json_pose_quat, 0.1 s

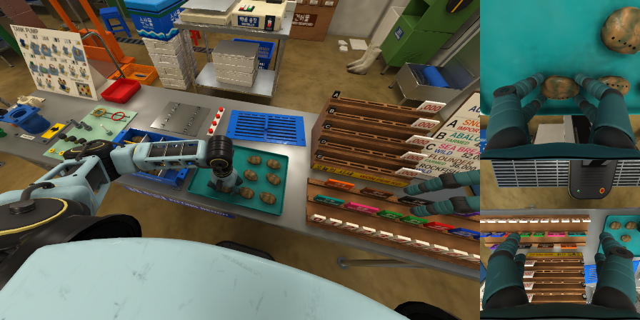R 283 -313 312, 0 0 -100, 0 100 0, 112, tips 19 -66 131, 19 66 131, -19 66 131, -19 -66 131. L 338 126 20, 0 0 -100, -2 -100 0, 41, tips 19 28 131, 19 -30 131, -19 -29 131, -19 29 131. Base. Camera 124 17 573, 52 14 -84, 25 -97 0
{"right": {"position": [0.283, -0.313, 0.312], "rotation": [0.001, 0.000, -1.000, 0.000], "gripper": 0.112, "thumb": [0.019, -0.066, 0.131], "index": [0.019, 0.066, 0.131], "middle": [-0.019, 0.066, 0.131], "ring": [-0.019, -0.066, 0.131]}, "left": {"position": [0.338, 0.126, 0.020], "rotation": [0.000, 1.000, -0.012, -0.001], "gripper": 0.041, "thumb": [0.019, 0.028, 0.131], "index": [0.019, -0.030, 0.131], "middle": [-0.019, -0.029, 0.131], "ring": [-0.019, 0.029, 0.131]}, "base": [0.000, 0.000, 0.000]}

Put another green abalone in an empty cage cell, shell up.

{"right": {"position": [0.284, -0.313, 0.312], "rotation": [0.002, 0.000, -1.000, 0.000]}, "left": {"position": [0.338, 0.127, 0.018], "rotation": [-0.001, 1.000, -0.011, -0.002], "gripper": 0.038, "thumb": [0.019, 0.027, 0.131], "index": [0.019, -0.029, 0.131], "middle": [-0.019, -0.028, 0.131], "ring": [-0.019, 0.027, 0.131]}}
